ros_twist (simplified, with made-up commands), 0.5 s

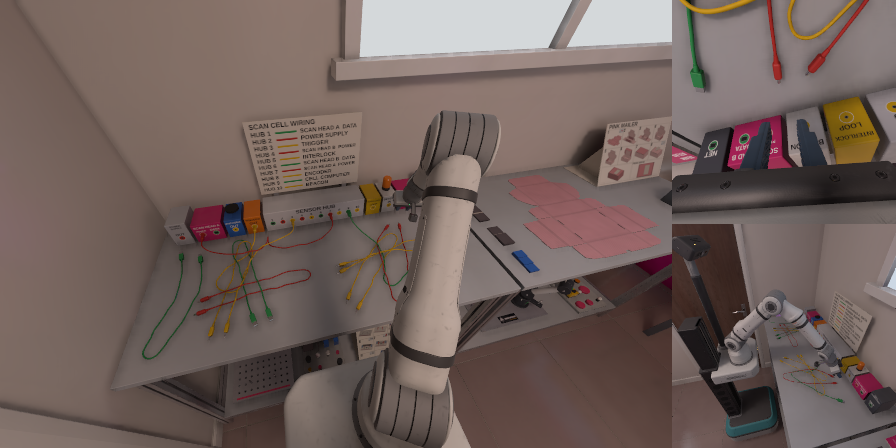R 657 -290 105, 49 -12 -86, 24 97 0, 28. Base. Camera 3 132 727, 70 -16 -70, -22 -97 0

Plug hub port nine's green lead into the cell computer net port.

twist: {linear: {x: -0.069, y: -0.201, z: -0.057}, angular: {x: -0.03, y: -0.08, z: -0.29}}
gripper: {position: 0.028}
cmd_vel: {linear: {x: 0.000, y: 0.000}, angular: {z: 0.000}}
